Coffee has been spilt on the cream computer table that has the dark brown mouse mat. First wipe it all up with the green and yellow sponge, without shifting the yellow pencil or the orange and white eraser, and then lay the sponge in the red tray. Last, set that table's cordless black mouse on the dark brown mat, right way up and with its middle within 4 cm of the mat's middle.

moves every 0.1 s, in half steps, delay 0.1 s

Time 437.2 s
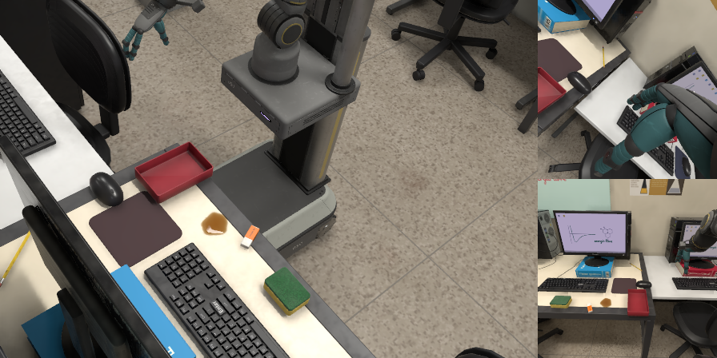C550 R457733532500600500423500436080t513490603i518589604m503589605e543678587

hold
R509504487499500499500
R524512468497500497500
R546524439494500495500
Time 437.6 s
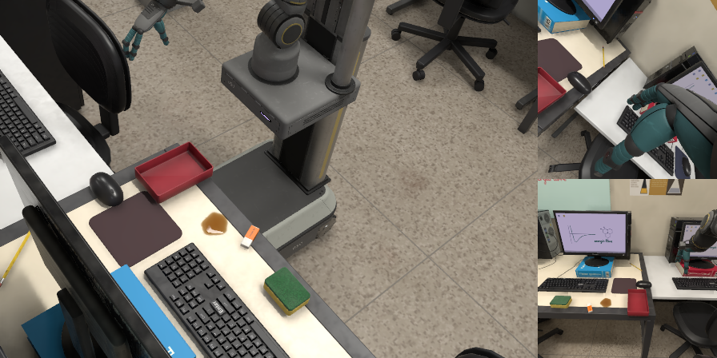C550 R457733532500600500423500436080t513490603i518589604m503589605e543678587

R564534412490500493500
R578542395488500492500
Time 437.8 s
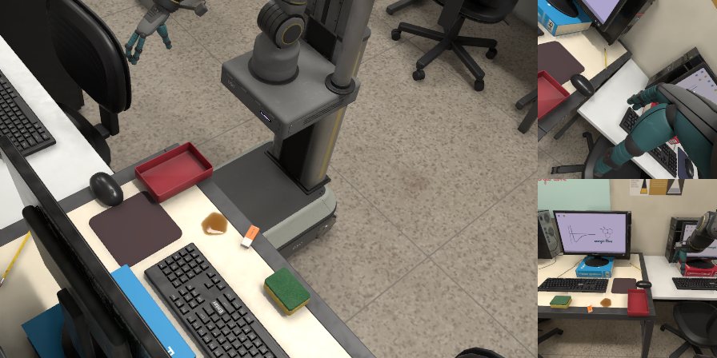C550 R459735528501600499423500436080t513490603i518589604m503589605e544678587

R586544386488500492500
R590546384487500491500
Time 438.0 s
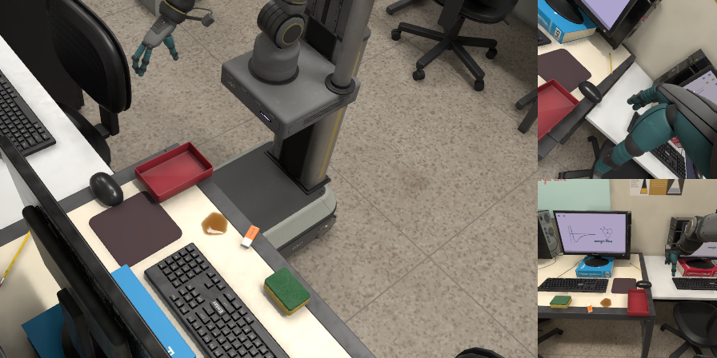C550 R465737520503600496423499436080t513490603i518589604m503589605e544678587

R590546384487500491500
R590546384487500491500
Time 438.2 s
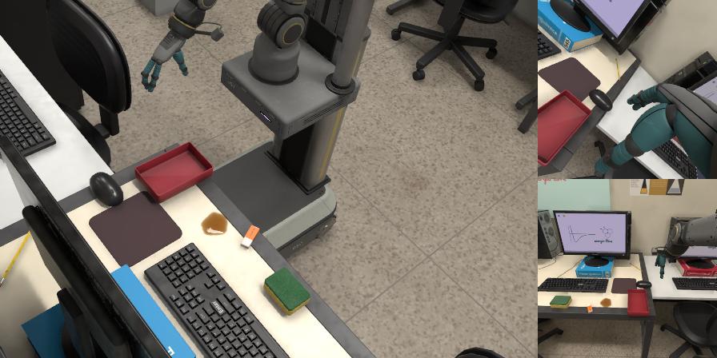C550 R471741511505600493423499436080t513490603i518589604m503589605e543677586

R590546382487500491500
R590546382486500492500
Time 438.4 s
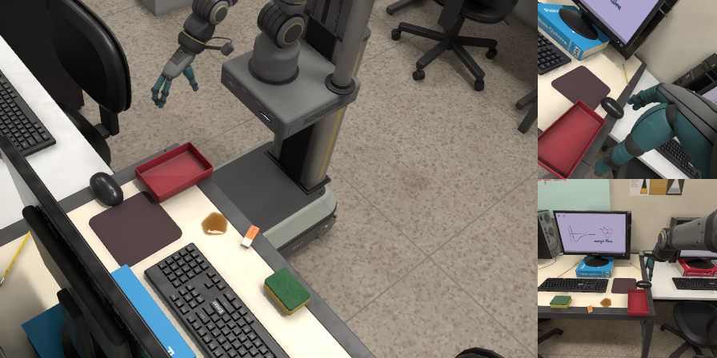C550 R478744503507599490423499436080t513490603i518589604m503589605e542677584

R590546382484500491500
R591544383484500491500
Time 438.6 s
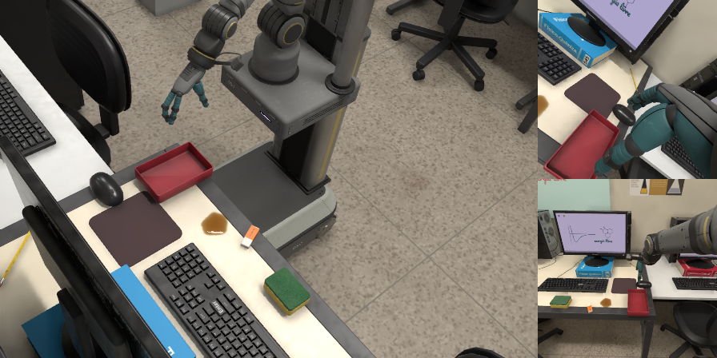C550 R483747496509599488423499436080t513490603i518589604m503589605e540677581

R591544383485500489500
R590544382485502489500
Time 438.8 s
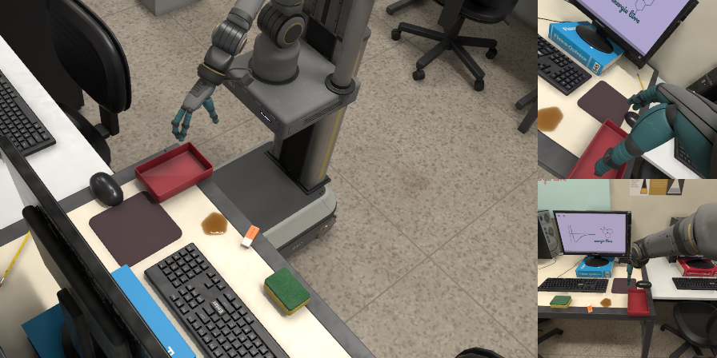C550 R492751484511598483423498436080t513490603i518589604m503589605e536678577

R590546382487502491500
R590546382486502492500
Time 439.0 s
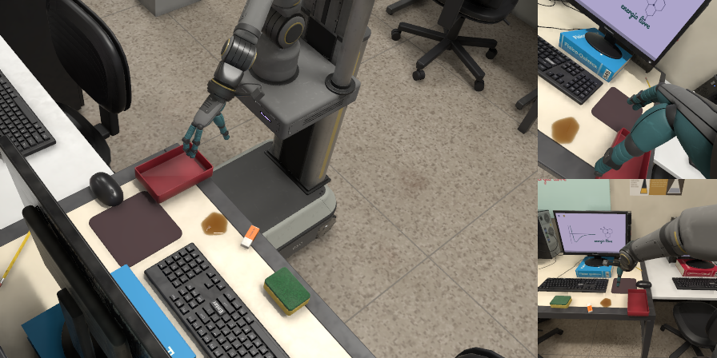C550 R497754478513597481423498436080t513490603i518589604m503589605e532678572

R590546382486500492500
R589546383484500491500
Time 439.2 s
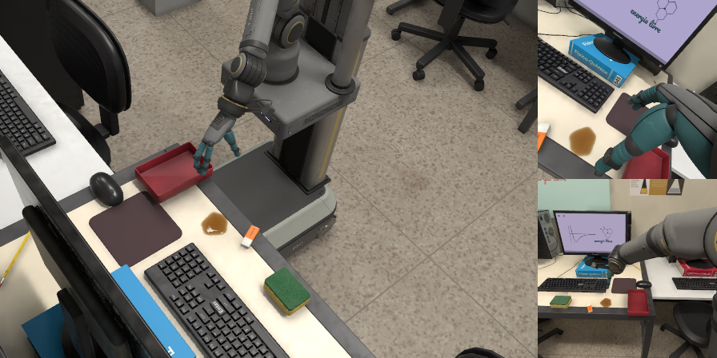C550 R506758466516596477422498437080t513490603i518589604m503589605e528680565

R589546383484500491500
R589546383486502492500
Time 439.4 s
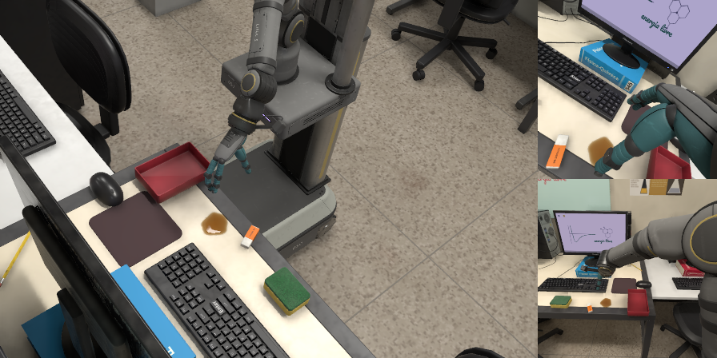C550 R512762457518595474423497437080t513490603i518589604m503589605e526683558

R589546383486502492500
R589546383486502492500
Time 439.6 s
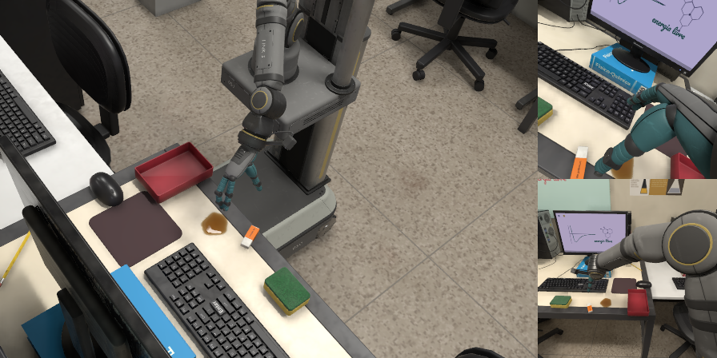C550 R519765448520593470422497437080t513490603i518589604m503589605e526687550

R587546385486502492500
R587546385486500492500
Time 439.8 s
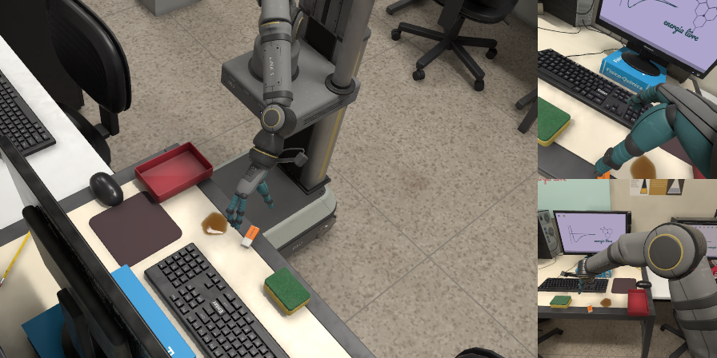C550 R525768441521592468422496437080t513490603i518589604m503589605e527692542

R587544385486502492500
R579540393487500491500
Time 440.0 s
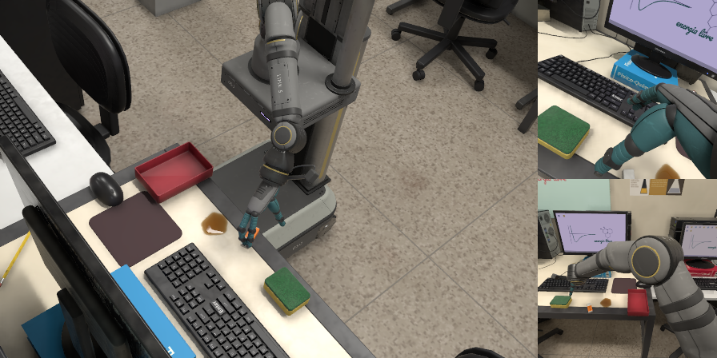C550 R533772430524590464422496438080t513490603i518589604m503589605e530699535

R567534409488502492500
R544524437
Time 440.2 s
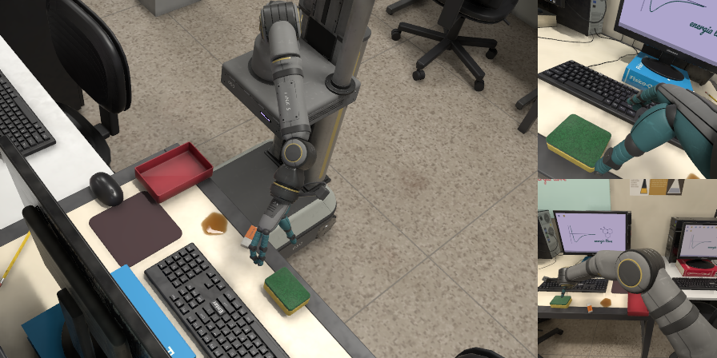C550 R540776421526589461422496438080t513490603i518589604m503589605e533707529

R524512465
R509504484
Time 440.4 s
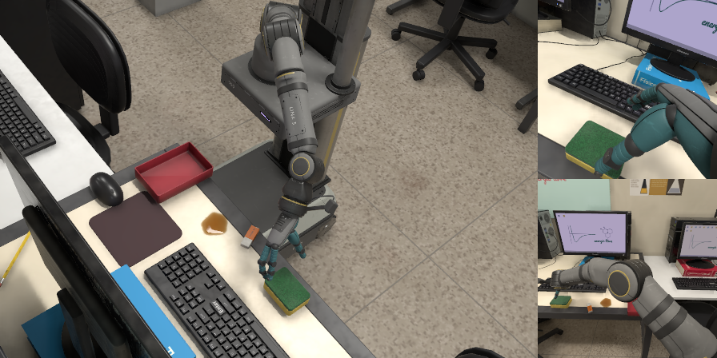C550 R545778415527587459421496438080t513490603i518589604m503589605e535713525

R501498496497500500500
R499500499
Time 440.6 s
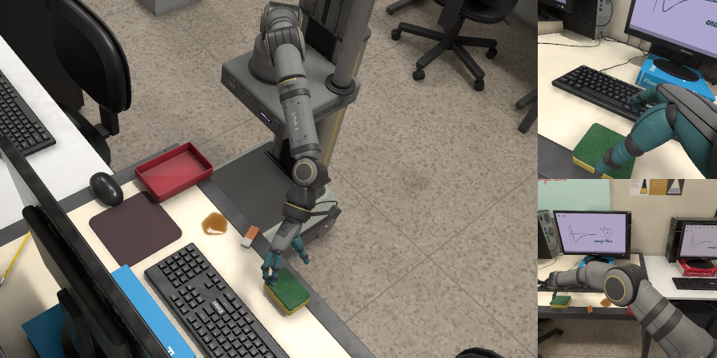C550 R546779413527587459421495439080t513490603i518589604m503589605e536716523

R497498500
hold
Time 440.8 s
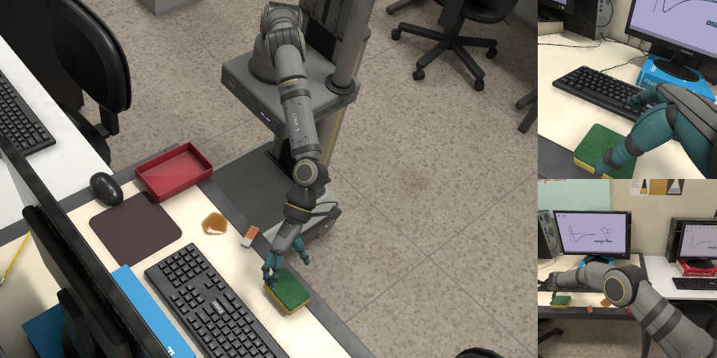C550 R546779413527587458421495439080t513490603i518589604m503589605e536716523

hold
hold
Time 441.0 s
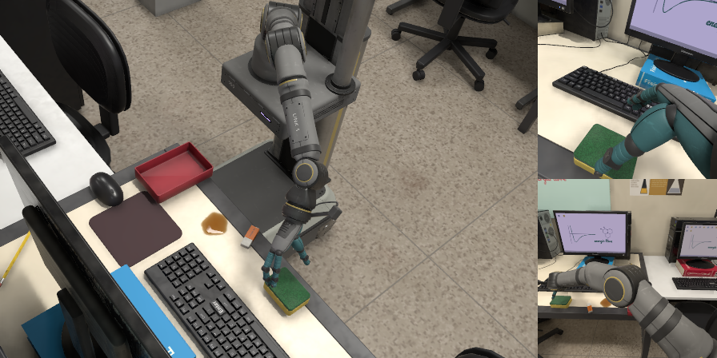C550 R546779413527587458421495439080t513490603i518589604m503589605e536716523

R496496502
hold
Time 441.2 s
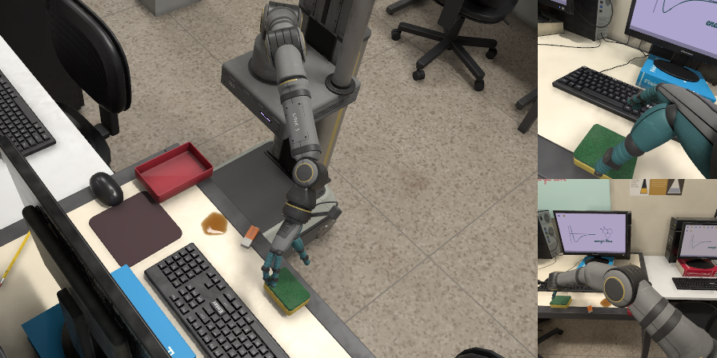C550 R546779413527587458421495439080t513490603i518589604m503589605e536716523

hold
hold
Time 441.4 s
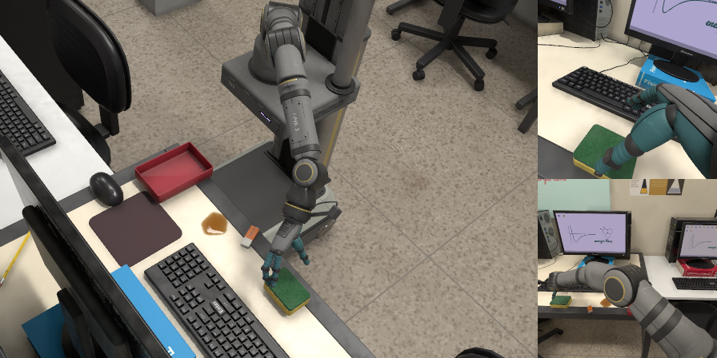C550 R546779413527587458421495439080t513490603i518589604m503589605e536716523

R499502501e493504499
R501522501
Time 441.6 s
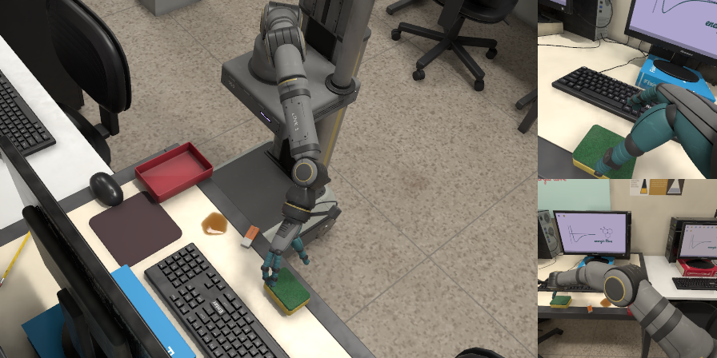C550 R545779413527587458421495439080t513490603i518589604m503589605e536716523

R504548501500498500500
R507576498
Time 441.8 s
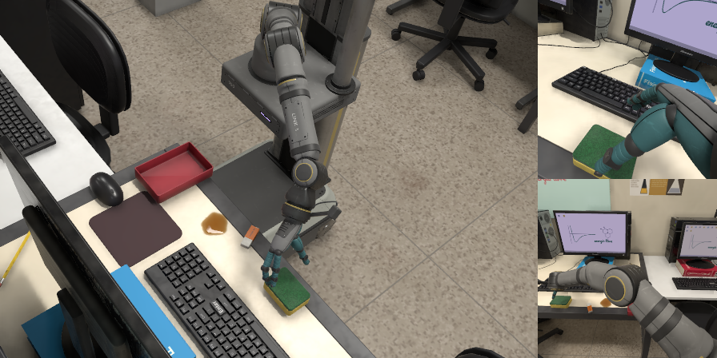C550 R546779413527587458421495439080t513490603i518589604m503589605e536716523

R510590498
R506588500
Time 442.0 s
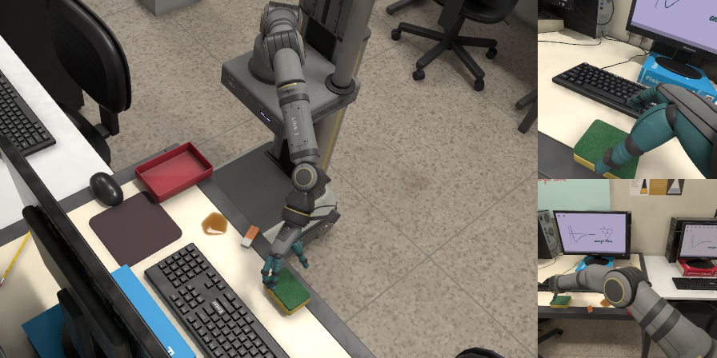C550 R546782413527587458422495438080t513490603i518589604m503589605e536718522

R504574501
R501548501
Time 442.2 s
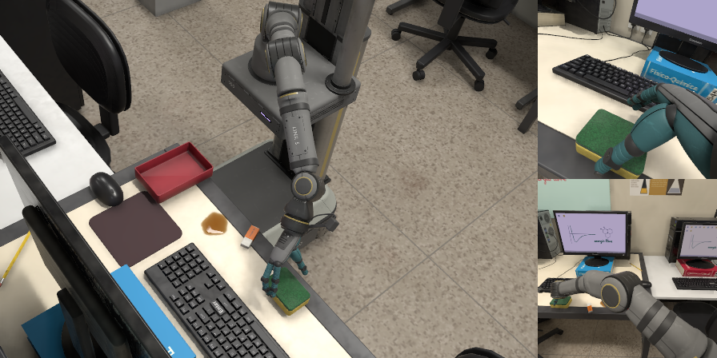C550 R547791412527587458422495438080t513490603i518589604m503589605e537722521

hold
hold
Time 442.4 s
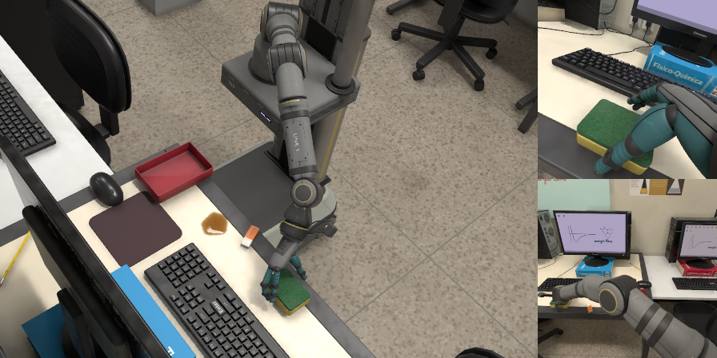C550 R547796412527587458422495438080t513490603i518589604m503589605e538725520

hold
R499500501
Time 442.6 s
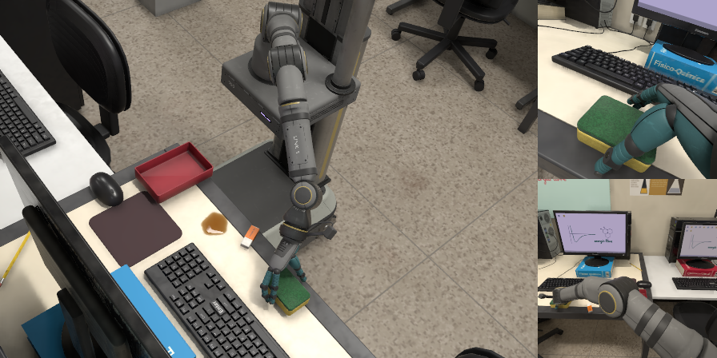C550 R547797412528587458422495438080t513490603i518589604m503589605e539726520

hold
Rt500502501i500498501m500497500
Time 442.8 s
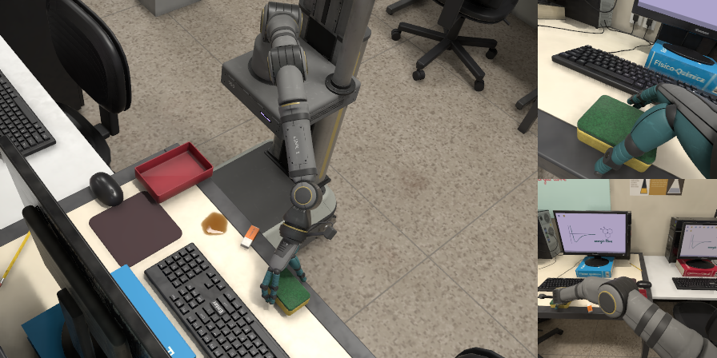C550 R547797412528587458422495438080t513490603i518589604m503589605e539726520

Rt500508501i500492501m500492500
Rt500511501i500489501m500488500
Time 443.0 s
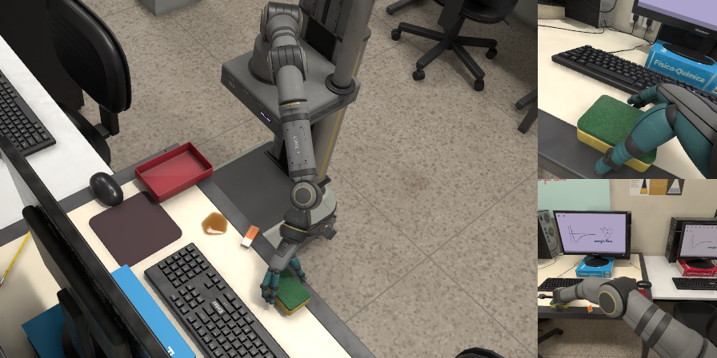C550 R547797412527587458422495438080t513490603i518589604m503589605e539726520

Rt500512500i500488500m500488500
Rt500512500i500489500m500488500
